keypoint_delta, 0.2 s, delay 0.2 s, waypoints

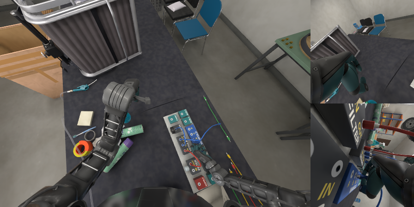R 315 825 6, 17 45 88, -98 0 19, 0, tips 13 37 105, 18 59 107, 7 45 62, -10 43 56. L -91 475 235, 0 100 0, 0 0 -100, 11, tips 18 -28 106, 18 -65 107, 6 -43 75, -10 -41 66. Base. Head 0 69. Camera 895, 0 93 36, 100 0 0

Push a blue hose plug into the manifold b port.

R501491497505501498496501500t505516490i504483489m500500500r500501499 L500500499500501496500501505t500501500i500500500m500500500r500500500 B500500500
